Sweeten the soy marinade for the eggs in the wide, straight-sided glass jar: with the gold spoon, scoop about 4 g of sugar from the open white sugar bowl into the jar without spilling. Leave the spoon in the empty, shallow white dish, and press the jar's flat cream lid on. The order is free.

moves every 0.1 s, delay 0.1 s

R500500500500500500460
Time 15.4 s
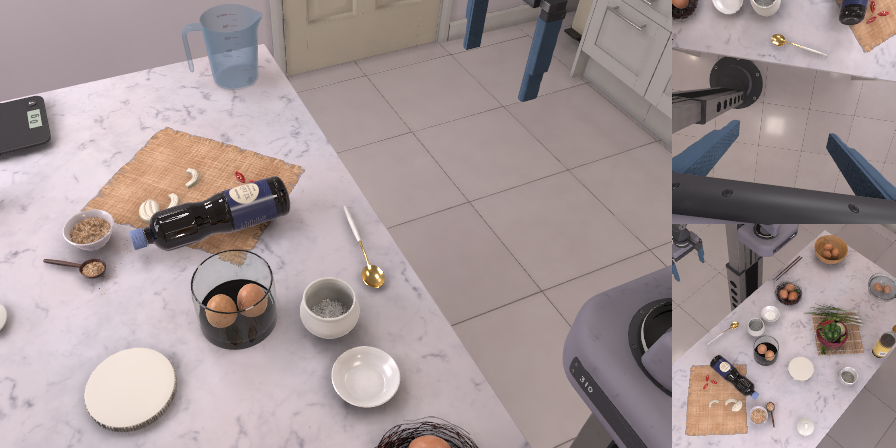C546 R558623441500600499460501592128e580541368

R496501498500501500460
R489502496500503500460
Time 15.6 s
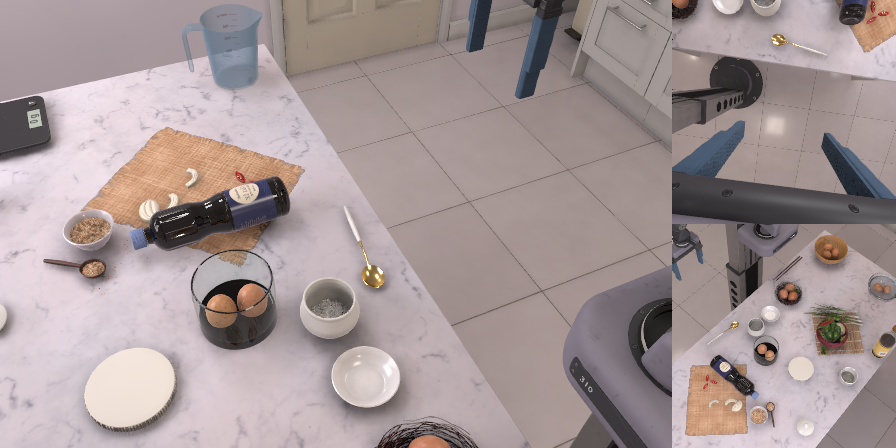C546 R557623440500600499461501592088e580541368

R477508494501509499460
R465517494501517497464
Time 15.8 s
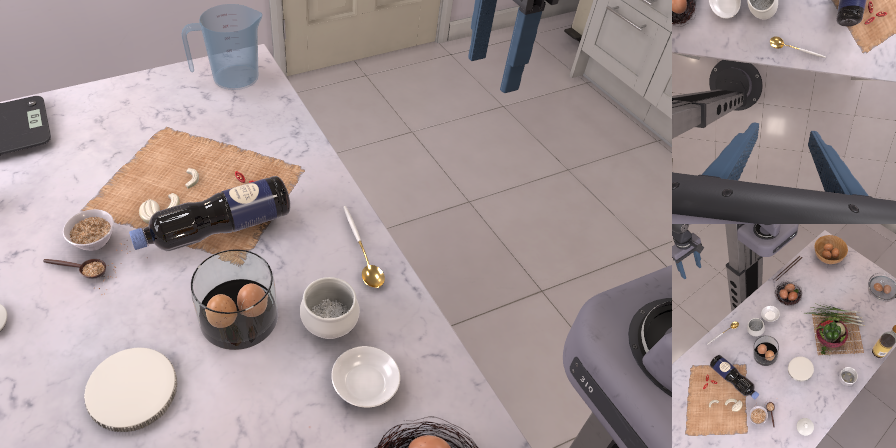C546 R555623440500600500464500593059e579541368

R459525496500523497500
R458530498500526497500
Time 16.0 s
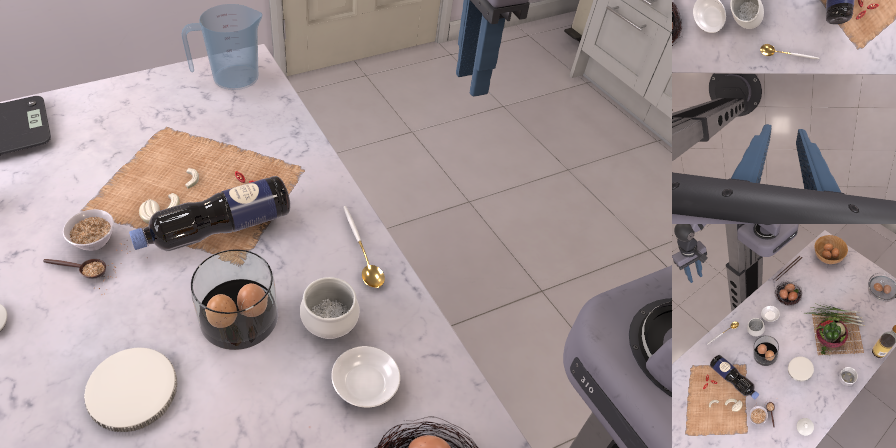C546 R544629438504600500482501598037e574543370

R461532499500527497500
R464534499500527496500
